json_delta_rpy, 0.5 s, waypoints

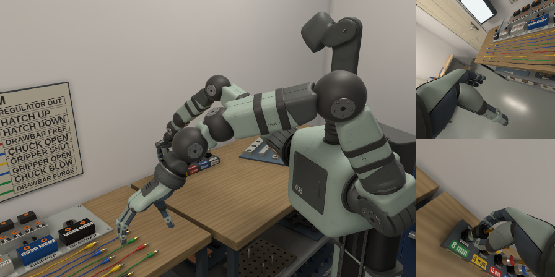R 375 -704 951, -1 2 -100, 28 -96 -2, 28, tips 12 19 105, 20 60 106, 5 59 105, -8 36 47. L 570 72 1155, 0 0 -100, -100 0 0, 81, tips 13 10 103, 18 -89 104, 3 -89 105, -11 -90 102. Base. Camera 644 697 1579, -30 -89 -35, -94 33 -3

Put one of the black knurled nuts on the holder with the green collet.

{"right": {"position": {"x": 0.9, "y": -1.8, "z": 0.9}, "rotation": {"roll": -1.1, "pitch": 0.4, "yaw": -59.2}, "grip": 0.17, "thumb": {"thumb_x": 2.1, "thumb_y": 3.5, "thumb_z": -0.9}, "index": {"index_x": -0.7, "index_y": -2.5, "index_z": -1.3}, "middle": {"middle_x": -0.1, "middle_y": -1.4, "middle_z": -0.3}, "ring": {"ring_x": 0.0, "ring_y": -1.0, "ring_z": 3.4}}, "left": {"position": {"x": 0.1, "y": 0.1, "z": -0.1}}, "base": {"forward": -0.1, "left": -0.1, "turn_left": 0.0}}
